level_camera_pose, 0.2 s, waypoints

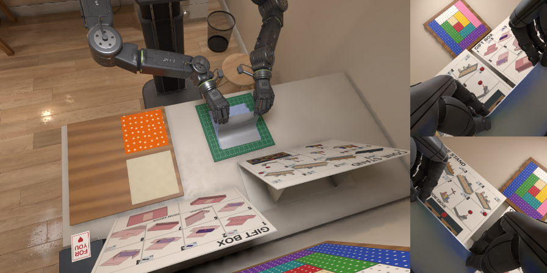R 115 673 364, 29 82 -49, 41 -57 -71, 0, tips 13 32 105, 17 42 106, 3 42 106, -10 39 102, -23 40 92. L 235 671 398, 1 82 -57, -1 57 82, 0, tips 13 -33 105, 20 -44 106, 2 -42 106, -11 -39 102, -24 -40 92. Base. Camera 1633, 6 91 40, 100 -6 0
R529668341529582451541443429000t500500500i500500500m500500500r500500500l500500500 L559668350501582443499557582000t500500500i500500500m500500500r500500500l500500500 B500500500

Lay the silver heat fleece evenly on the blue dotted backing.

R528670344529581450541442430000t501518493i499489495m501494497l500501500 L558670352501582442499558582000t501484494i498509496m502505497
